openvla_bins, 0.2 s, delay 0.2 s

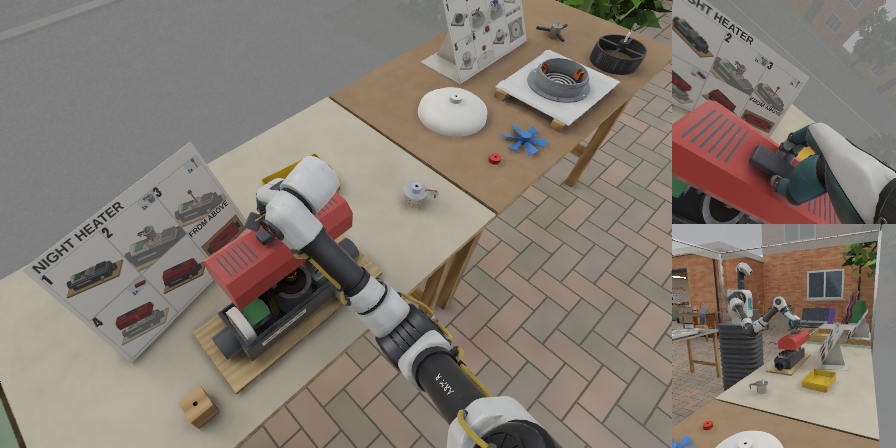R -116 2 855, 1 60 80, -66 -60 46, 22, tips 15 29 124, 24 65 125, 6 66 125, -10 43 56, -22 42 51. Base. Camera 931, -1 -60 -80

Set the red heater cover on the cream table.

131 127 129 128 131 132 20 128 128 128 128 128 128 128 128 128 128 128 128 128 128 128 128 128 128
